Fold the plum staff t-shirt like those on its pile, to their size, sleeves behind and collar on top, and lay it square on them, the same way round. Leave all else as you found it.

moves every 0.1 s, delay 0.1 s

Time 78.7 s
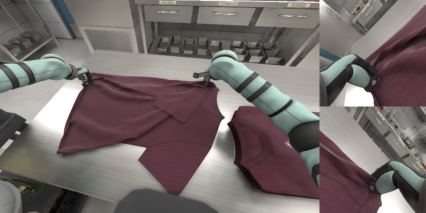C554 R548614359500600501521499598000t513537602i517548605m505548605e587579275 L405618369500600499496499400001t513466603i518453604m503452604e379546280 E512542

Lt504471483i499520490m501510495
hold
Li500521489m500510495
hold
Lt504471483
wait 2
L500493499501500500500
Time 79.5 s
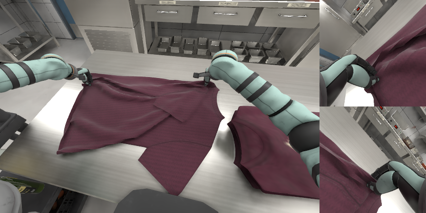C554 R548614359500600501521499598000t513537602i517548605m505548605e587579275 L405618369500600499496499400000t513465603i517452605m503453604e379546280 E512542

L500487499502501500500
L500481500503502500500
L500477501504502500500i499522489
L500474501505502500500
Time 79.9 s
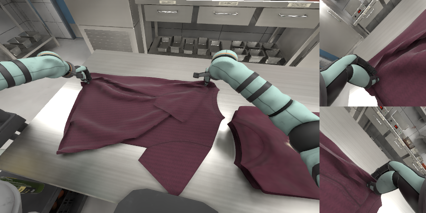C554 R548614359500600501521499598000t513537602i517548605m505548605e587579275 L405614369500600502494502400000t513465603i517452605m503453604e379544279 E512542

L499473501505502500500m501510495
L499473503506502499500
L498473505508502499500t504470483
L499474505509502500500
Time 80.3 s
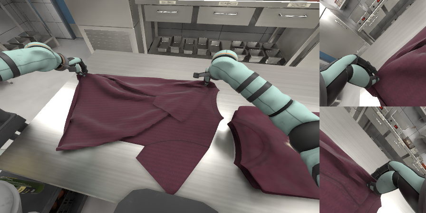C554 R548614359500600501521499598000t513537602i517548605m505548605e587579275 L404603371501599510491510401000t514465603i518453605m503453604e377540276 E512542

L499474506508501499500m501511495
L500475507507501499500t504470482i498523488
L501478506507502500500
L501481505506502500500
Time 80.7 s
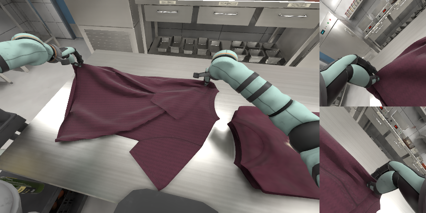C554 R548614359500600501521499598000t513537602i517548605m505548605e587579275 L404592375502598522489522403000t514464603i518452605m504453605e376538273 E512542

L501484503505501499500
L501490501
hold
L501498499501500500500
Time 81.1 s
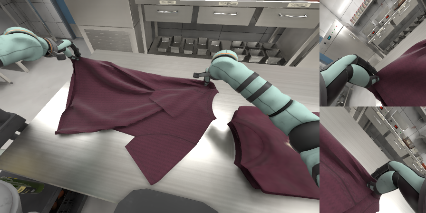C554 R548614359500600501521499598000t513537602i517548605m505548605e587579275 L404586377503596528488529405000t513464603i517452605m504453605e376537272 E512542

hold
hold
hold
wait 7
R500493496501500500500 L500492495501501500500
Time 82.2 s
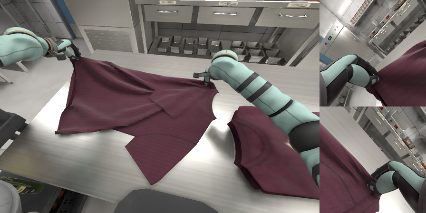C554 R548614359500600501521499598000t513537602i517548605m505548605e587579275 L404586377503596529488529405000t513464603i517452605m504453605e376537272 E512542

R500488493502500500500 L499485492
R499486491502500499500 L497481490502502500500
R499484491503500499500 L498479489502502500500
R499483492503500500500 L498478488502502500500
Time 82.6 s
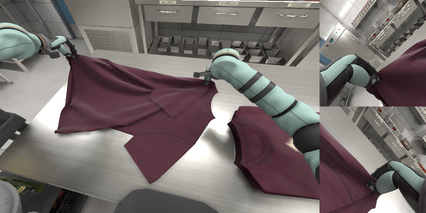C554 R548610357501600503520496598000t513537602i517548605m505548605e588579274 L403580374504595531486531406000t513464603i517452605m504453605e374534269 E512542

R499483491503500500500 L497477487502502500500
R498481489503500499500 L497476486502502499500
R497479487503500499500 L498474485503503499500
R497478487504500499500 L497472485503503500500
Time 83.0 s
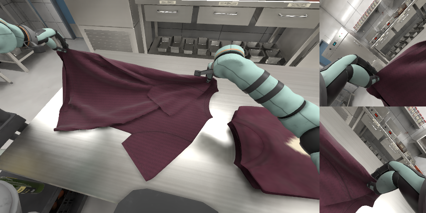C554 R547602353502600509520491598000t513537602i517548605m505548605e591578273 L402571369506594534483535408000t513464603i517452605m504453605e373530262 E512542

R498477487504500499500 L497471485503502500500
R499476486504500499500 L498470484503501499500
R499476485504500499500 L498470483503501499500
R498476484504500499500 L498470483503501499500
